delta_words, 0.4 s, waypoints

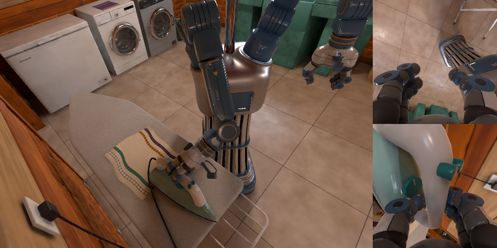R -86 579 319, -75 55 -37, -40 -82 -41, 20, tips 0 -21 115, 16 19 117, -15 23 117. L 398 407 534, 0 100 0, -94 0 33, 46, tips 0 35 116, 15 -33 117, -15 -33 117. Camera 1586, -7 73 68, 100 10 0

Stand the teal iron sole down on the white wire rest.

R right 1 up 19 tipaway 0 close 14t500518488i500485491m500482491 L down 1 away 1 open 1t500500500i500500501m500500501
